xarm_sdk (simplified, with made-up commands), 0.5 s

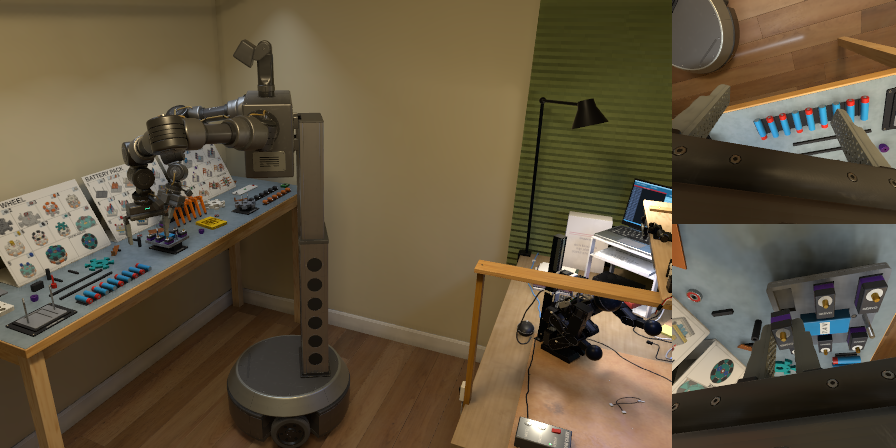R 489 -52 99, 30 24 -92, -84 52 -14, 19. L 450 372 202, 0 0 -100, 85 53 0, 110. Base. Camera -3 2101 900, -9 -93 -36, -100 10 0
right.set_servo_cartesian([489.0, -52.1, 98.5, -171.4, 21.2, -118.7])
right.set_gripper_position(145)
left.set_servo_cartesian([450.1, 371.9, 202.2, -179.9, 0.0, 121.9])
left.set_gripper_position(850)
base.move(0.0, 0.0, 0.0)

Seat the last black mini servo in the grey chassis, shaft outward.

right.set_servo_cartesian([490.3, -52.6, 78.0, -171.2, 21.6, -118.2])
right.set_gripper_position(0)
left.set_servo_cartesian([449.9, 370.4, 202.9, -179.9, -0.1, 121.9])
